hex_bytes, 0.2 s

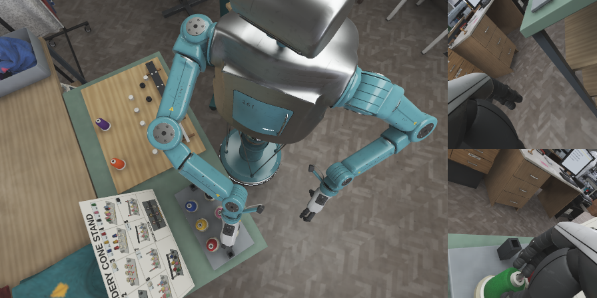R 3 845 -59, 4 100 -3, -32 -2 -95, 34, tips 16 20 125, 21 70 126, 4 68 126. L 330 942 52, 0 100 0, 41 0 91, 96, tips 15 12 123, 21 -106 124, 4 -106 125. Base. Camera 928, -3 95 31, 100 3 0

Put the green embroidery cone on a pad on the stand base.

7F27EB69D7FE7FF7F08517FF7B48008008677FF800868800800800800800800800000800800800800800800800800800800800800
